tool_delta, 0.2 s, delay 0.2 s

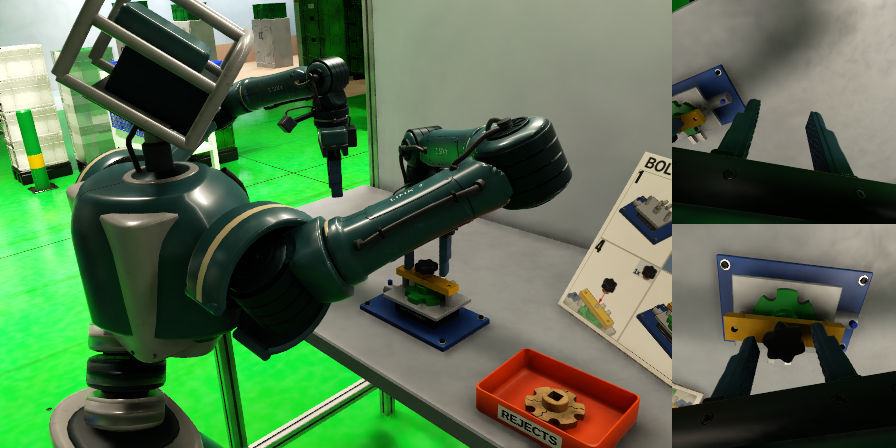R 127 450 910, 0 100 0, -86 0 51, 52. L -24 353 1075, 0 100 0, -10 0 99, 47. Base. Camera 555, -2 37 93, 100 6 0

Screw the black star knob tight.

R500500500500500499460 B500500500
